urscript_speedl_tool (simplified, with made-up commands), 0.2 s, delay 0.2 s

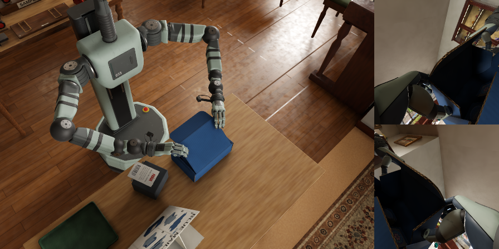R -6 1116 573, 80 60 -10, 59 -80 -12, 44, tips 13 11 105, 18 68 106, 4 68 105, -10 68 102. L 146 1115 711, 2 60 -80, -5 80 60, 49, tips 12 -8 105, 18 -70 106, 3 -70 105, -10 -71 102. Base. Camera 2017, 1 84 54, 100 -1 0

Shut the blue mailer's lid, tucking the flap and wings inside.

right: speedl(in_tool([-0.003, -0.001, 0.000, 0.00, 0.00, 0.00]), a=5)
right: rq_move(123)
right: set_thumb([0.000, 0.000, 0.000])
right: set_index([0.000, 0.000, 0.000])
right: set_middle([0.000, 0.000, 0.000])
right: set_ring([0.000, 0.000, 0.000])
left: speedl(in_tool([-0.007, -0.054, -0.108, -0.07, -0.12, -0.10]), a=5)
left: rq_move(92)
left: set_thumb([-0.010, -0.005, -0.001])
left: set_index([0.000, 0.000, 0.000])
left: set_middle([0.000, 0.000, 0.000])
left: set_ring([0.000, 0.000, 0.000])
set_base([0.000, 0.000, 0.00])
